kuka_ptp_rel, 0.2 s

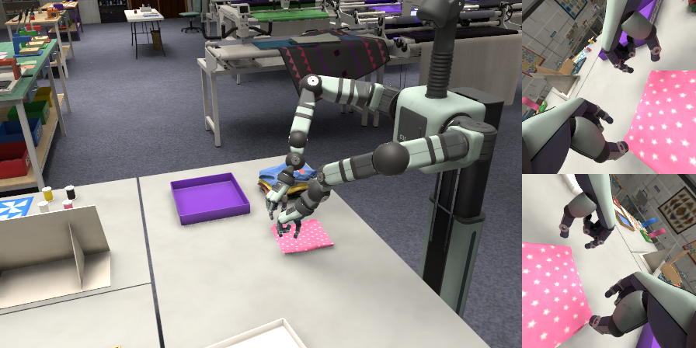R joints 105 28 40 99 20 19 -47, 549 -131 70, 0 -1 -100, 92 38 0, 23, tips 13 15 104, 12 64 106, 6 37 62, -8 34 55. L joints 94 13 58 86 34 21 -46, 556 -3 66, 0 0 -100, -89 45 0, 22, tips 12 -15 104, 13 -63 105, 5 -37 63, -8 -34 56. Torso joints 779. Base. Camera 989 1164 893, -26 -86 -44, -95 30 -3

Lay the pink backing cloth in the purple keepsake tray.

R: PTP_REL {A1 -2.10, A2 -1.14, A3 -0.29, A4 -2.18, A5 -1.37, A6 0.16, A7 -0.49}
R: GRIP(24.0)
R: SET_thumb({thumb_x -0.1, thumb_y -1.0, thumb_z 0.0})
R: SET_index({index_x 0.0, index_y 1.1, index_z 0.0})
L: PTP_REL {A1 -1.59, A2 -0.94, A3 -0.88, A4 -2.30, A5 -1.65, A6 -0.17, A7 -1.02}
